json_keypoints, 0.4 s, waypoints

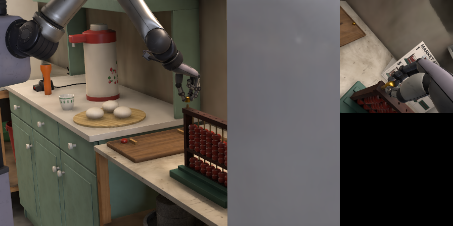R 281 -560 248, 0 0 -100, 91 -42 0, 7, tips 12 28 104, 20 48 106, 5 48 105, -8 36 47. Base. Camera -1053 -1510 628, 77 59 -25, 60 -80 -3
{"arm": {"points": [280.6, -560.1, 368.2, 268.4, -554.3, 248.2, 293.1, -565.9, 248.2], "thumb": [12.4, 28.4, 104.2], "index": [19.8, 48.0, 105.7], "middle": [4.7, 48.4, 104.8], "ring": [-8.4, 35.9, 46.9]}, "base": [0.0, 0.0, 0.000]}

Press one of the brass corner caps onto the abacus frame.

{"arm": {"points": [280.4, -559.4, 363.9, 271.5, -555.0, 243.9, 289.6, -563.5, 243.9], "thumb": [14.4, 41.3, 100.1], "index": [18.1, 40.1, 102.7], "middle": [4.7, 42.5, 101.9], "ring": [-8.3, 35.9, 46.8]}}
